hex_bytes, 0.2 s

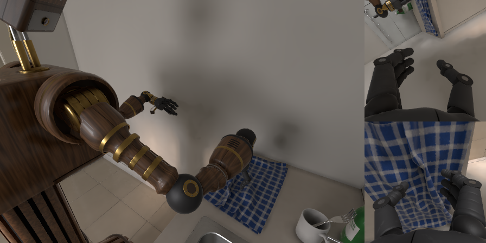R 218 600 588, -8 99 7, -73 -11 67, 70, tips 0 -46 145, 23 41 146, 0 42 146, -23 40 146. L -58 447 1033, 84 28 -46, 4 82 57, 49, tips 0 34 145, 23 -33 147, 0 -32 147, -23 -33 147. Camera 1569, -1 45 89, 100 2 0

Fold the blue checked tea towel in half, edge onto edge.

7FD81E8628117F57FF84780081C7FC8007EF8008007DD8008007E98008008008008008008009BF800800800800800800800800800800800800
